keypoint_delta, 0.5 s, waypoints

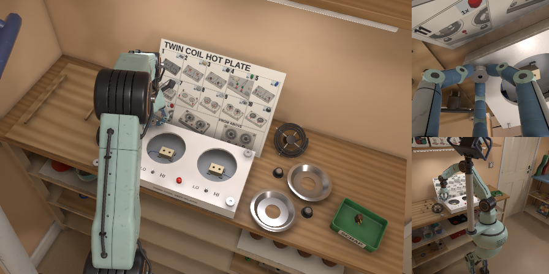R -134 954 772, 0 100 0, 26 0 -96, 22, tips 0 -19 146, 16 9 146, -17 9 146. Base. Camera 1030, 4 80 60, 100 -5 0

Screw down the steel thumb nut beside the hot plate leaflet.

R500499500472499495528499505t500495500i505503500m495504500
